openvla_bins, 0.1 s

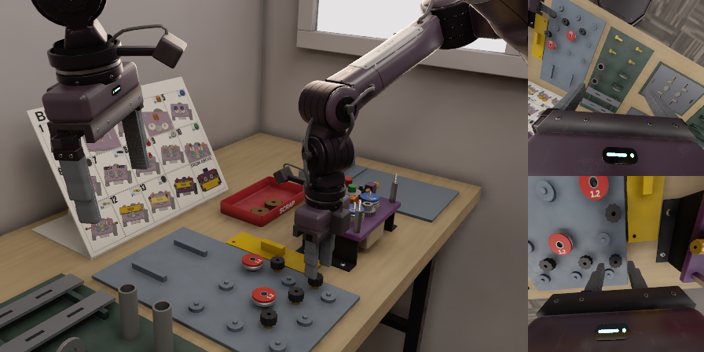R 95 155 943, -3 92 38, 57 -29 77, 41. L -163 8 596, 8 88 46, -23 47 -86, 110. Base. Camera 541, 3 -93 -38

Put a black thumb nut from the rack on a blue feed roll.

128 128 128 128 128 128 88 128 128 128 128 128 128 255 128 128 128
